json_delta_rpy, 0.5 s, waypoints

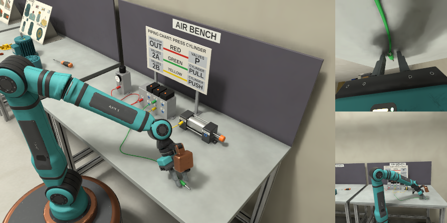R 440 -409 16, 7 -61 -79, 99 11 0, 31. Camera -26 -980 893, 46 66 -59, 83 -56 1

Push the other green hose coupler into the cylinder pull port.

{"arm": {"position": {"x": 0.2, "y": -0.1, "z": 13.5}, "grip": 0.00}}
